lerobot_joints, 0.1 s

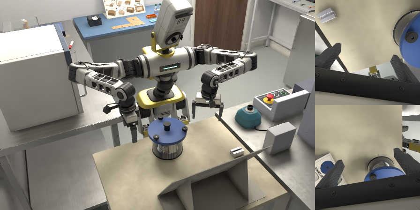R joints 133 58 -123 100 -68 91 122, 427 -315 216, 0 0 -100, -100 -5 0, 110. L joints 105 24 -91 95 104 -94 -139, 430 57 188, 0 0 -100, -50 -86 0, 110. Torso joints 408. Base. Camera 1375 -502 1061, -76 26 -59, 34 94 -3
{"right_j1.pos": 133.2, "right_j2.pos": 58.3, "right_j3.pos": -123.3, "right_j4.pos": 100.1, "right_j5.pos": -68.5, "right_j6.pos": 91.2, "right_j7.pos": 122.5, "right_grip.pos": 100, "left_j1.pos": 104.7, "left_j2.pos": 23.8, "left_j3.pos": -90.9, "left_j4.pos": 95.1, "left_j5.pos": 103.8, "left_j6.pos": -93.8, "left_j7.pos": -138.6, "left_grip.pos": 100, "t1.pos": 408.5, "forward.pos": 0.0, "left.pos": 0.0, "turn_left.pos": 0.0}

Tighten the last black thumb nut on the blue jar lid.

{"done": true}
